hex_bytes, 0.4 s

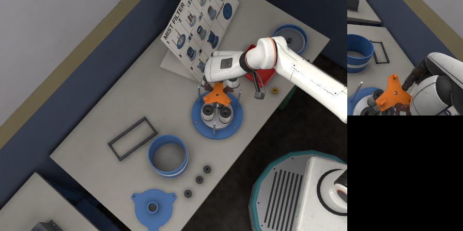R 43 1213 496, -4 100 -1, -99 -4 17, 18, tips 21 38 176, 23 92 178, 10 64 89, -14 61 80, -31 59 72. Camera 2308, -9 95 31, 100 9 0

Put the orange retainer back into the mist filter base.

7E67E09A1800800800F9B800800800800800800800800800800800800800800800
